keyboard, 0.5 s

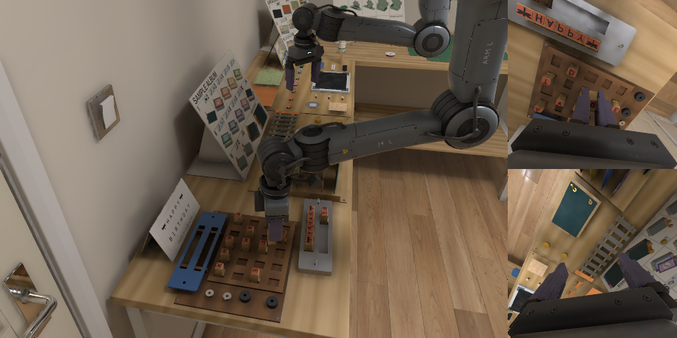R 150 525 1220, 0 100 0, -84 0 -55, 94. L 36 649 653, 0 100 0, 4 0 -100, 15. Base. Camera 735, -1 58 81, 100 2 0

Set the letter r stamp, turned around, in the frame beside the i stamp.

L> d22 w14 e20 x15
